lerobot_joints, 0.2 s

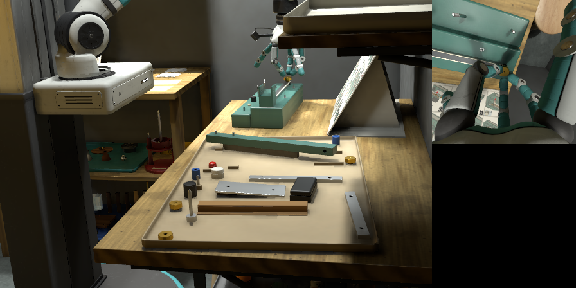R joints -46 46 72 0 62 0, 519 474 102, 0 0 -100, 69 72 0, 16, tips 0 -16 146, 113 -36 129, 9 13 146, -9 13 146, -113 -37 129. Torso joints 574. Base. Camera 764 -1410 438, -24 93 -29, 97 24 -6
{"j1.pos": -45.8, "j2.pos": 45.7, "j3.pos": 71.9, "j4.pos": 0.1, "j5.pos": 62.1, "j6.pos": -0.5, "grip.pos": 10, "thumb_x.pos": 0.0, "thumb_y.pos": -16.3, "thumb_z.pos": 146.3, "index_x.pos": 112.6, "index_y.pos": -36.3, "index_z.pos": 128.8, "middle_x.pos": 9.1, "middle_y.pos": 12.9, "middle_z.pos": 146.0, "ring_x.pos": -9.5, "ring_y.pos": 12.6, "ring_z.pos": 146.2, "little_x.pos": -112.6, "little_y.pos": -36.7, "little_z.pos": 129.1, "t1.pos": 573.6, "forward.pos": 0.0, "left.pos": 0.0, "turn_left.pos": 0.0}

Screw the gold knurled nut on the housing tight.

{"j1.pos": -45.8, "j2.pos": 45.7, "j3.pos": 71.9, "j4.pos": 0.1, "j5.pos": 62.1, "j6.pos": -0.4, "grip.pos": 20, "thumb_x.pos": 0.0, "thumb_y.pos": -24.3, "thumb_z.pos": 146.3, "index_x.pos": 112.3, "index_y.pos": -36.2, "index_z.pos": 129.2, "middle_x.pos": 13.3, "middle_y.pos": 18.8, "middle_z.pos": 146.1, "ring_x.pos": -13.9, "ring_y.pos": 19.4, "ring_z.pos": 146.3, "little_x.pos": -112.3, "little_y.pos": -36.1, "little_z.pos": 129.4, "t1.pos": 573.6, "forward.pos": 0.0, "left.pos": 0.1, "turn_left.pos": 0.0}
